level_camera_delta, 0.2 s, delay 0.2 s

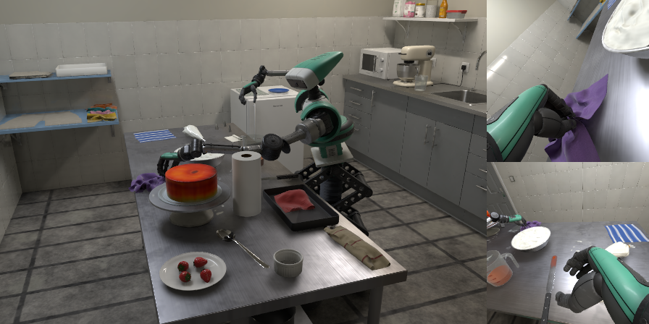R 29 508 2462, 11 74 -66, -99 0 -16, 40, tips 15 19 124, 21 75 125, 4 75 125, -12 74 122, -27 76 110. L -366 703 1807, -44 90 -2, 75 36 -56, 0, tips 15 -39 125, 21 -52 126, 4 -46 125, -13 -47 121, -28 -49 109. Base. Camera 1594, 0 34 94, 100 1 0

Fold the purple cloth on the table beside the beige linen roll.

R500500500t500500500i500500500m500500500r500500500l500500500 L513458501504499498500t501479492i499512495m501505498r500500500l500500500
